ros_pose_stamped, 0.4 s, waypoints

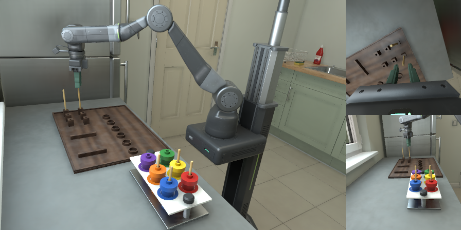R 616 -382 159, 0 0 -100, -36 -93 0, 26. Base. Camera 836 800 523, -49 -78 -39, -86 50 9
pose: {position: {x: 0.6162, y: -0.3816, z: 0.1588}, orientation: {x: -0.983, y: 0.185, z: -0.001, w: 0.000}}
gripper: {position: 0.0258}
base: {forward: 0.0000, left: 0.0000, turn_left: 0.000}

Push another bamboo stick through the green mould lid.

pose: {position: {x: 0.6155, y: -0.3818, z: 0.1145}, orientation: {x: -0.983, y: 0.185, z: 0.000, w: 0.001}}
base: {forward: 0.0001, left: -0.0001, turn_left: 0.000}
